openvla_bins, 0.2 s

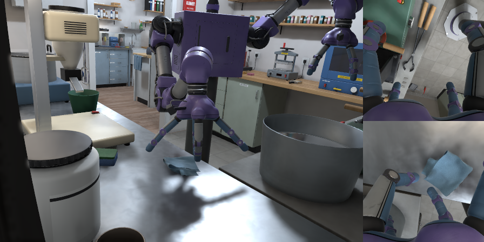R 48 99 835, 0 99 14, -1 -14 99, 33, tips 0 -27 179, 146 0 157, 0 26 179, -146 0 158. L 641 -207 1162, -7 95 31, -96 2 -28, 195, tips 0 110 179, 110 0 179, 0 -110 179, -110 0 179. Camera 414, 7 -95 -31

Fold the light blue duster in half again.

129 132 137 135 127 128 68 128 118 128 128 128 128 128 139 128 128 128 128 128 128 128 128 128 128 255 128 128 128 128 128 128 128 128 128 128 128 128
